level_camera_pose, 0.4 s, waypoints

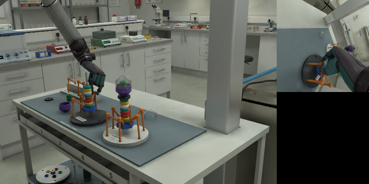R -205 370 1251, -15 94 -32, 92 1 -40, 2, tips 16 34 124, 16 59 126, 6 44 66, -10 42 59, -22 41 53. Base. Camera 486, -1 29 96, 100 3 0
R449593563485594468592501460002t500500500i500500500m500500500r500500500l500500500 B500500500

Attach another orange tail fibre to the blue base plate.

R449594563485594468592501460000t500501499i500498499l501500500
